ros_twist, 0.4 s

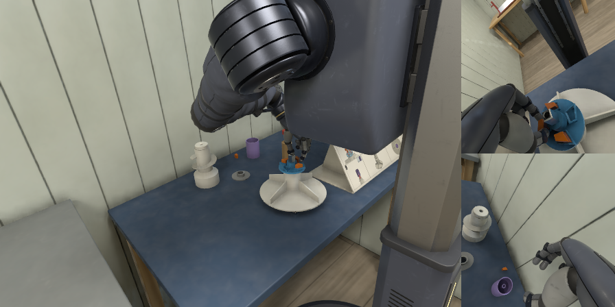R 590 -269 323, 0 0 -100, 82 57 0, 45, tips 15 17 124, 24 77 125, 6 77 126, -10 40 66, -21 39 60. L 308 -163 137, 0 0 -100, 100 9 0, 5, tips 15 -32 124, 16 -60 125, 7 -44 67, -10 -42 59, -22 -40 54. Base. Camera -217 512 587, 71 -55 -44, -65 -75 -11

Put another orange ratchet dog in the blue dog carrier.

right_twist: {linear: {x: 0.000, y: 0.000, z: 0.000}, angular: {x: 0.00, y: 0.00, z: 0.00}}
right_gripper: {position: 0.045}
right_thumb: {thumb_x: 0.000, thumb_y: 0.000, thumb_z: 0.000}
right_index: {index_x: 0.000, index_y: 0.000, index_z: 0.000}
right_middle: {middle_x: 0.000, middle_y: 0.000, middle_z: 0.000}
right_ring: {ring_x: 0.000, ring_y: 0.000, ring_z: 0.000}
right_little: {little_x: 0.000, little_y: 0.000, little_z: 0.000}
left_twist: {linear: {x: -0.002, y: 0.002, z: -0.003}, angular: {x: 0.00, y: 0.00, z: 0.00}}
left_gripper: {position: 0.000}
left_thumb: {thumb_x: 0.000, thumb_y: 0.000, thumb_z: 0.000}
left_index: {index_x: 0.001, index_y: 0.004, index_z: 0.001}
left_middle: {middle_x: 0.000, middle_y: 0.000, middle_z: 0.000}
left_ring: {ring_x: 0.000, ring_y: 0.000, ring_z: 0.000}
left_little: {little_x: 0.000, little_y: 0.000, little_z: 0.000}
cmd_vel: {linear: {x: 0.000, y: 0.000}, angular: {z: 0.000}}
